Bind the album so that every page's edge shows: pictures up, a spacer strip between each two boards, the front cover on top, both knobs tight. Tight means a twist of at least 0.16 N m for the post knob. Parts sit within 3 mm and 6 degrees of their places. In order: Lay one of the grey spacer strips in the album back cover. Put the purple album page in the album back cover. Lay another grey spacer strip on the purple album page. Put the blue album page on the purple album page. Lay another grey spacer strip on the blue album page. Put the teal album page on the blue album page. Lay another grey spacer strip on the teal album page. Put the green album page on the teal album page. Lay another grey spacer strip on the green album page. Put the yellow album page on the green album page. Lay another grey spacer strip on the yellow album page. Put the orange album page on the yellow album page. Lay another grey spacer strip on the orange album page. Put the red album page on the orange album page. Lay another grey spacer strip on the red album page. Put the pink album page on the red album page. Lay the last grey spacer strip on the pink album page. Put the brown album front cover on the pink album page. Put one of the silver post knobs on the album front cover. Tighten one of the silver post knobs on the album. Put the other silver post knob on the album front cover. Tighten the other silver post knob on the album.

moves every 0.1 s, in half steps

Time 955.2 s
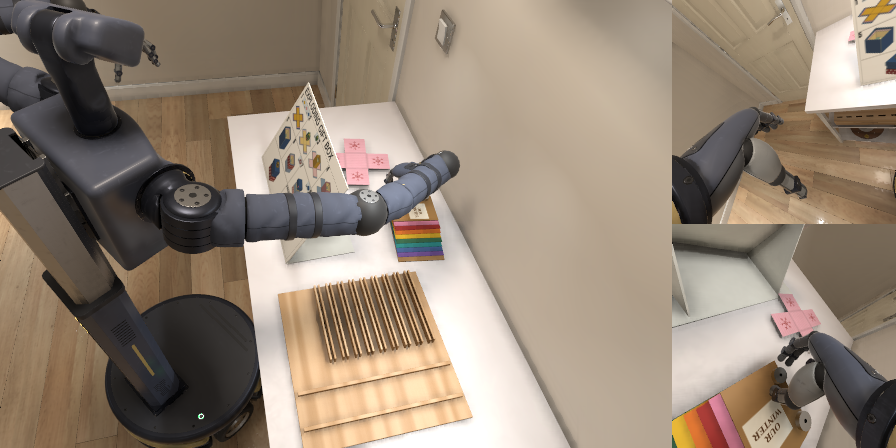C551 R561734467499600501439499579040t515519624i524574625m506574625r490540566l479539560e526670394 L377678523500600500433500426096t515512623i521394624m504394625r487393622l472396602e287632472

hold
R500500500500500500500
hold
hold
Rt500504500i500496500m500496500
Rt500505500i500495500m500495500
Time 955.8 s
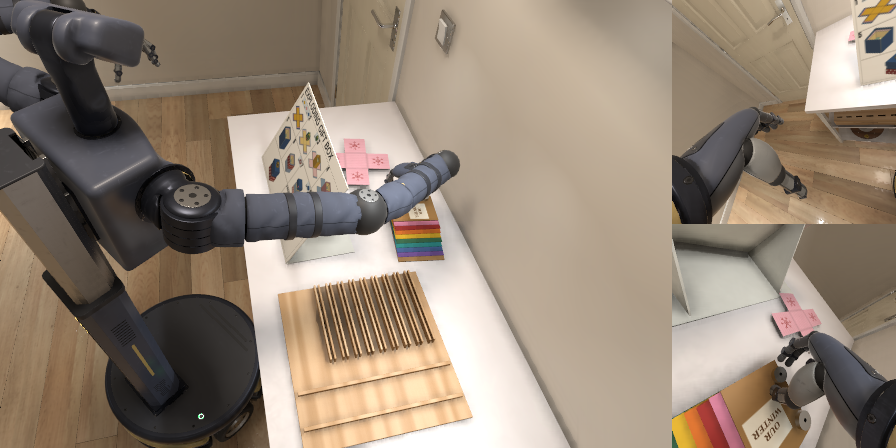C551 R562734467500600500439500579036t515521624i524572625m506572625r490540566l479539560e526670395 L377678523500600500433500426096t515512623i521394624m504394625r487393622l472396602e287632472

Ri500495500
Rt500504500i500495500m500495500
Rt500503500i500495500m500495500
Rt500503500i500495500m500495500
Rt500504500i500495500m500495500
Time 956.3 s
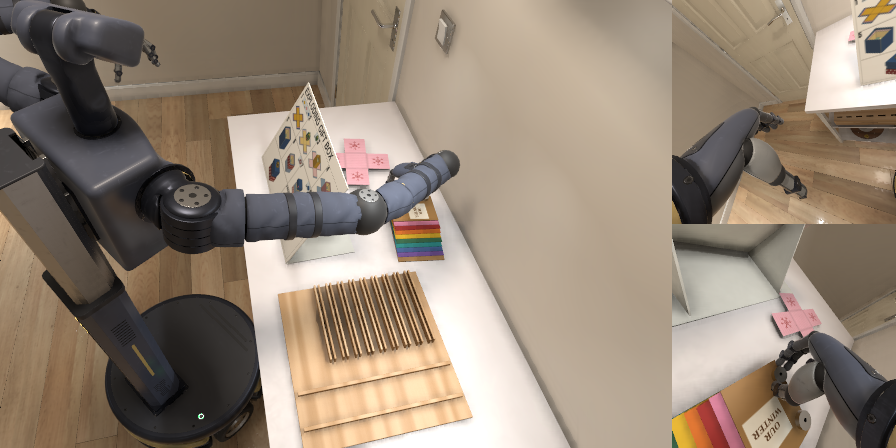C551 R562734467500600500439500579023t515527624i524564625m506565625r490540566l479539560e526670395 L377678523500600500433500426096t515512623i521394624m504394625r487393622l472396602e287632472

Rt500504500i500495500m500495500
Rt500504500i500495500m500495500
Rt500502500i500499500m500499500
Rt500507498i499497499m500497498r500500499l500500499
Rt501512497i499496498m500495497r500500497l501500497
R500500500500502500500t501513496i499494498m500494497
R500500500500516500500t500508498i499496499m500496499r500500497l501501497
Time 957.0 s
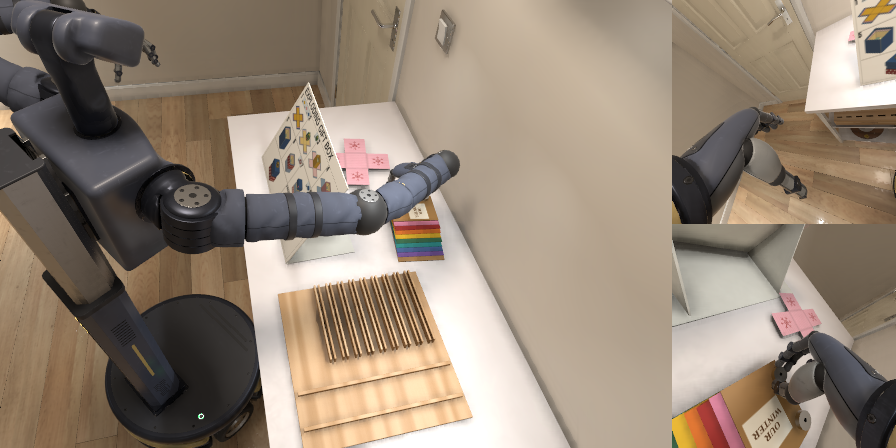C551 R562734467500600500439500580018t516529624i524561625m506563625r490540563l479539557e526670395 L377678523500600500433500426096t515512623i521394624m504394625r487393622l472396602e287632472

R500500500500530500500r500500497l501500497e510488455
R502500499500538500500l500500498
R502500499500540500500t501508498m499495498r500500497l500500498
R502500499500540500500
R500500500502538499500t502508498r500501497l500501498
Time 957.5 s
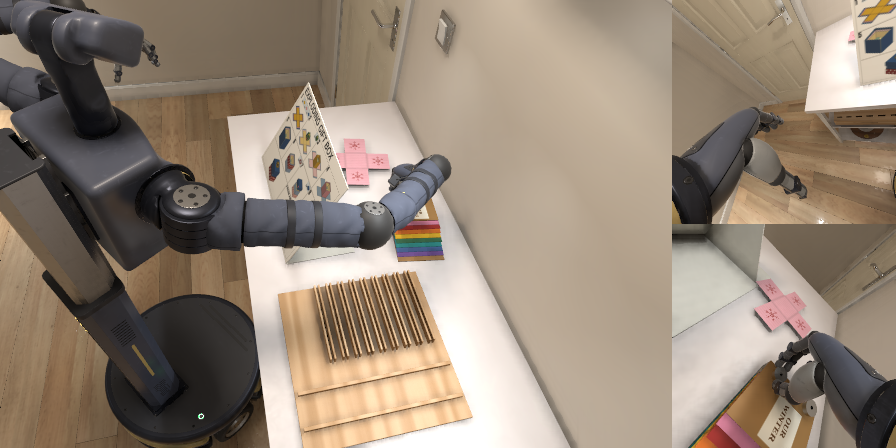C551 R562734467500600500468500595018t515529624i524561626m506563625r490540559l479539554e528667383 L377678523500600500433500426096t515512623i521394624m504394625r487393622l472396602e287632472

R500500500502538499500
R500500500500538500500e502478472
R500500500500538500500r499501498l500501499
R500500500500538500500
R500500500500540500500
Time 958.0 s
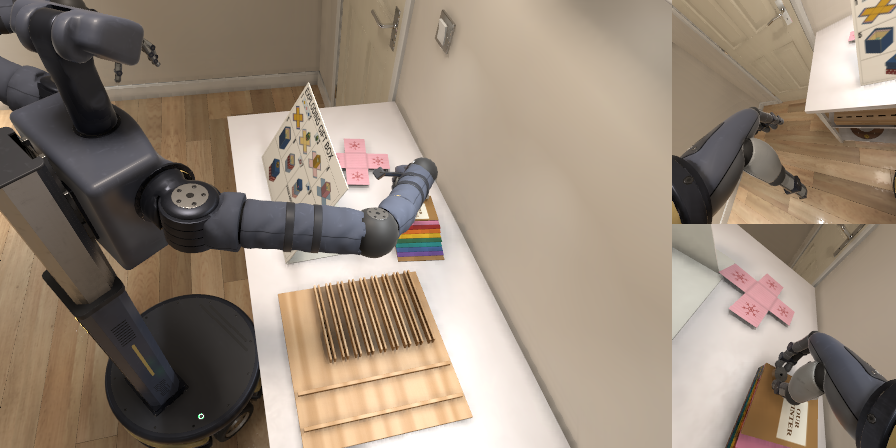C551 R562734467500600500503500600018t515529624i524561626m506563625r490542556l478541552e529662376 L377678523500600500433500426096t515512623i521394624m504394625r487393622l472396602e287632472

R500500500500540500500r500502499l500501499
R500500500500538500500
R500500500500538500500e501466504 Le502500499
R500500500500540500500
R500500500500540500500
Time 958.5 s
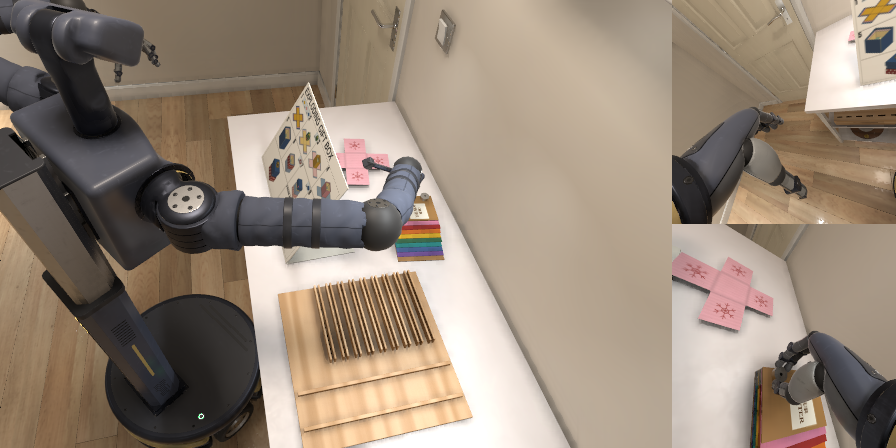C551 R562734467500600500538500593018t515529624i524561626m506563625r490543556l478542551e529654375 L377678523500600500433500426096t515512623i521394624m504394625r487393622l472396602e287632472

R500500500500540500500
R500500500500540500500
R500500500500540500500
R499502498501540502500t501509498i499496498
R499502498501540502500e500498513
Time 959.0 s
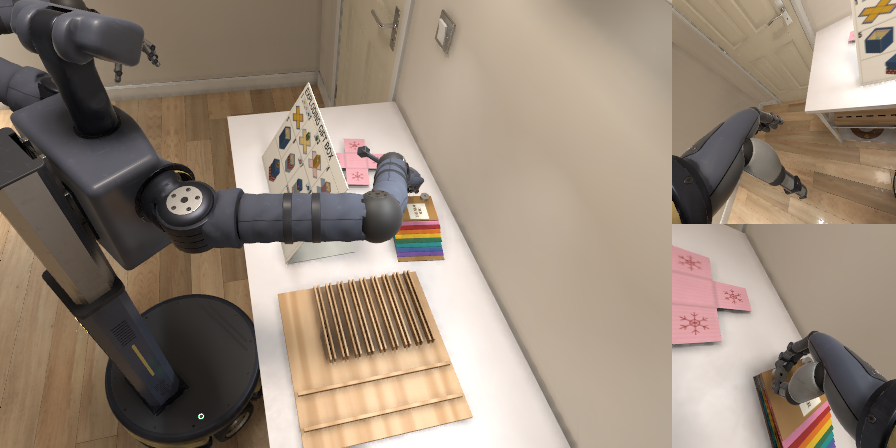C551 R562734467500600500568500573018t515529624i524561625m506563625r490543556l478542551e529652377 L377678523500600500433500426096t515512623i521394624m504394625r487393622l472396602e287632472

R500500500500538500500
R500500500498538501500t503510498i499495499m500494498
R500500500498540501500t504511497m500493497
R500500500500540500500t505511497
R500500500500540500500i499495498e497498526
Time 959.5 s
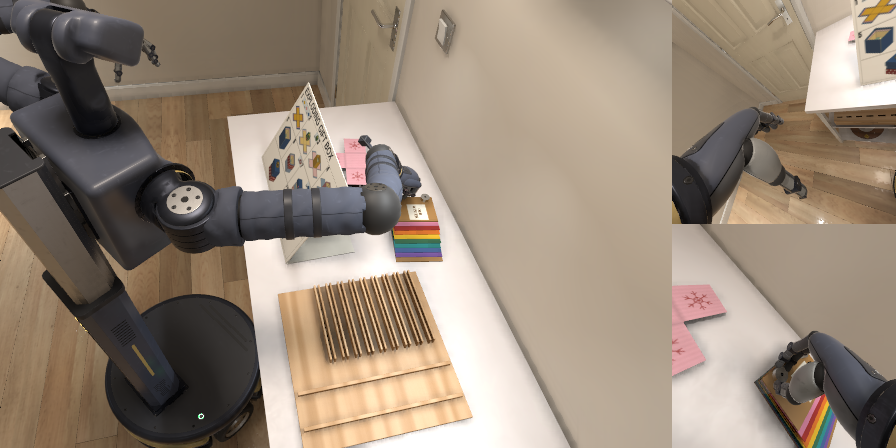C551 R562734467500600500590500545017t512529624i524560625m506563625r490543556l478542551e529653382 L377678523500600500433500426096t515512623i521394624m504394625r487393622l472396602e287631472

R500500500500540500500t506511497
R501500502500538500500
R501500502500538500500
R500500500500540500500
R498500501498540501500e492500538
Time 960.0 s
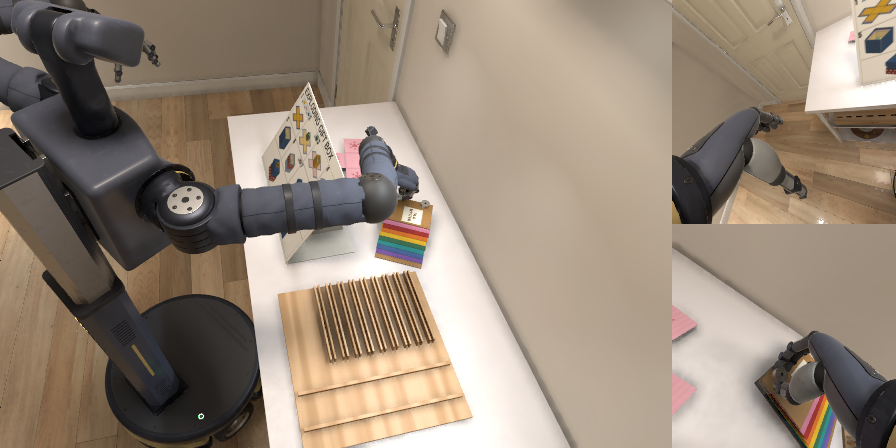C551 R562734467500600501599500510017t513529624i524560625m506563625r490543556l478542551e528653390 L377678523500600500433500426096t515512623i521394624m504394625r487393622l472396602e287632472

R500500500498538501500t507512497
R500500500500538500500
R500500500500536500500
R500500500500524500500
hold
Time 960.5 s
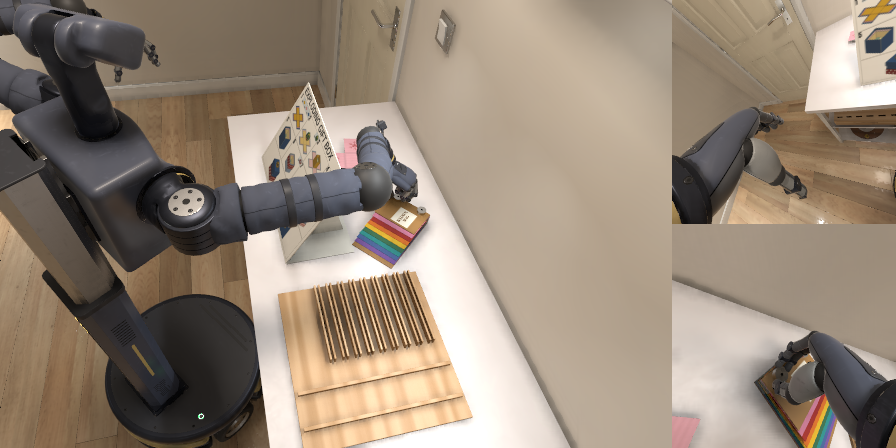C551 R562734467500600500598500479017t514529624i524560625m506563625r490543556l478542551e526654398 L377678523500600500433500426096t515512623i521394624m504394625r487393622l472396602e287633472

hold
Rt505509498i499496499m500495498
Rt502503500i500499500m500498500
Rt500499500i500501500m500501500
Rt500498500i500502500m500502500
Rt500497500i500503500m500503500
Rt500496500i500504500m500504500
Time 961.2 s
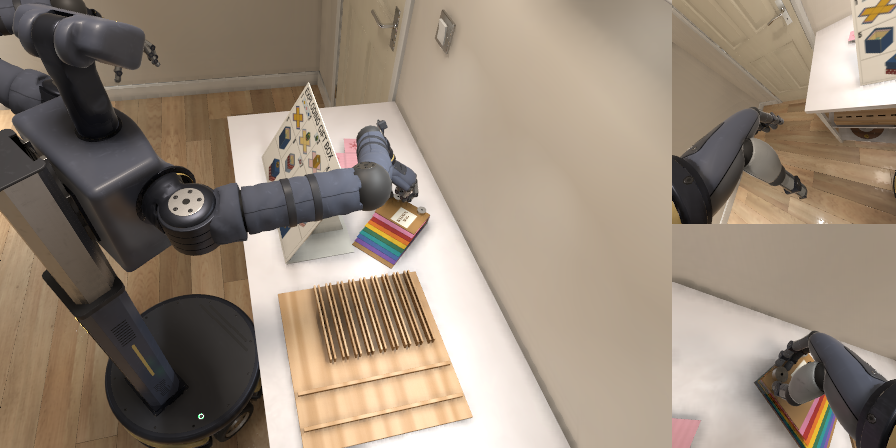C551 R562734467500600500598500479024t514526624i525563625m506566625r490543556l478542551e526655398 L377678523500600500433500426096t515512623i521394624m504394625r487393622l472396602e287633472

Rt501492500i500512500m500509500r500498504l500498504
Ri499510500l500499503
Rt501496500r500498507l501498506
Rr500500504l501500503
R500500500500498500500r500500504l500500503
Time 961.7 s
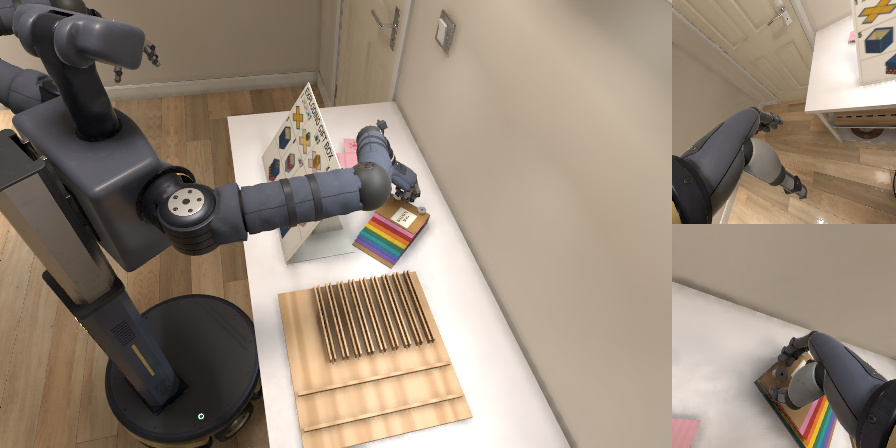C551 R562734467500600500598500479040t515519624i524574625m506574625r490541563l479540557e526655398 L377678523500600500433500426096t515512623i521394624m504394625r487393622l472396602e287633472

R500500500500484500500r500500502l500500502
R499498498500470500500r500500502
R499498498500462500500r500500502
R499500498500462500500l500500501
R500500500500462500500r500499501
